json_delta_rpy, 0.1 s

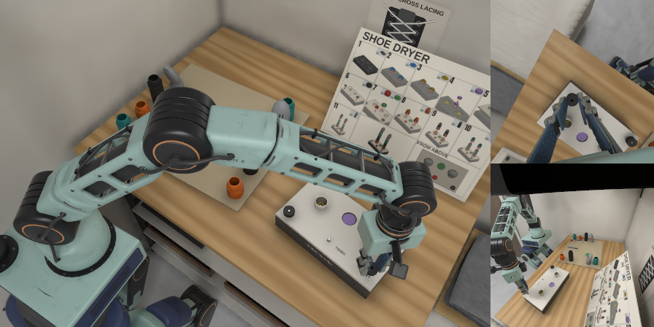R 301 -547 917, 0 0 -100, -66 75 0, 26. Base. Camera -115 -528 1746, 49 33 -81, 52 -86 -4

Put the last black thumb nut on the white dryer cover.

{"arm": {"position": {"x": -0.2, "y": -0.1, "z": -5.3}, "grip": 0.11}}
